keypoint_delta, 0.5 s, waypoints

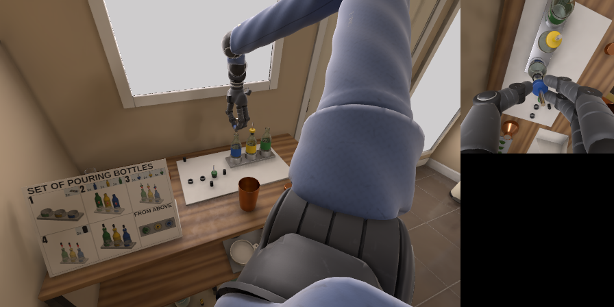R 28 463 860, 0 100 -2, 60 -1 -80, 17, tips 0 -18 176, 15 20 177, -15 22 178. Base. Head -57 36. Camera 703, 0 59 80, 100 0 0

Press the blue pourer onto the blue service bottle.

R501506501510501489492501513t500518492i500487495m500486495 B500500500 E501500
